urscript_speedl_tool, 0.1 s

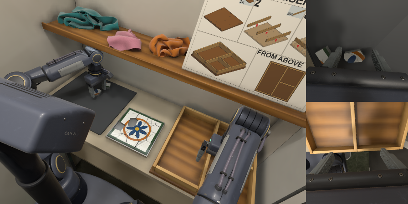R 274 544 278, 0 100 0, 91 0 -41, 110. L -215 674 730, 0 100 0, -57 0 -82, 71. Base. Camera 717, 8 70 71, 99 -12 0

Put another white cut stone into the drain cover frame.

speedl(in_tool([0.000, -0.004, -0.001, 0.00, 0.00, 0.00]), a=5) # right
rq_move(0) # right
speedl(in_tool([-0.074, -0.017, -0.001, 0.00, 0.00, 0.00]), a=5) # left
rq_move(91) # left
set_base([0.000, 0.000, 0.00])
